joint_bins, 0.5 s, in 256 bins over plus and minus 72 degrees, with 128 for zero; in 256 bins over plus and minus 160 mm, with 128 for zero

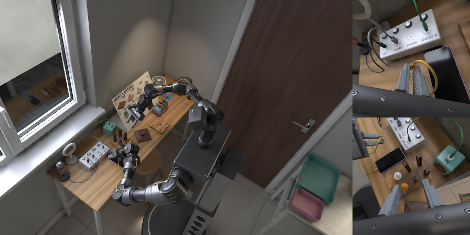R joints 76 41 -84 92 -56 0 71, 596 -180 194, 21 50 -84, 92 -40 -1, 45. L joints 41 10 -76 89 22 -89 14, 589 58 92, 65 18 -74, -39 -76 -53, 9. Torso joints 790. Base. Camera -43 867 1744, 19 -63 -76, -88 -46 15

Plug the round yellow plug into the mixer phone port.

128 128 128 128 128 128 128 105 129 121 128 119 142 127 148 10 128 128 128 128
